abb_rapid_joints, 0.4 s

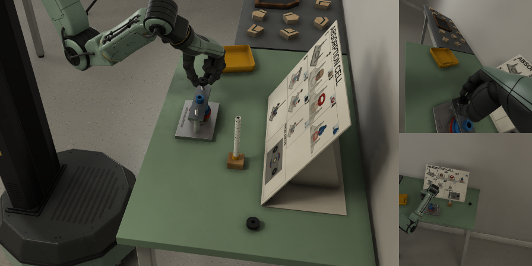R joints 25 19 110 36 -109 -49, 573 -100 109, 0 0 -100, 75 66 0, 20, tips 20 36 148, 31 75 150, 8 75 150, -14 51 68. Torso joints 630. Camera 762 -1165 851, -14 74 -66, 98 18 -1
MoveAbsJ [25.4,19.1,110.0,35.9,-108.7,-48.9], vmax, fine, tool0;
g_MoveTo 20.0;
Set_thumb [19.8,35.8,148.3];
Set_index [30.9,75.1,149.6];
Set_middle [7.7,74.7,149.7];
Set_ring [-13.6,51.3,67.7];
Set_torso [630.0];

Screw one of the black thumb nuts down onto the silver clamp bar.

MoveAbsJ [25.2,18.8,109.9,35.7,-108.2,-49.0], vmax, fine, tool0;
g_MoveTo 5.1;
Set_thumb [20.3,45.0,145.9];
Set_index [29.8,69.3,147.8];
Set_middle [7.7,70.3,147.7];
Set_ring [-13.6,51.4,67.7];
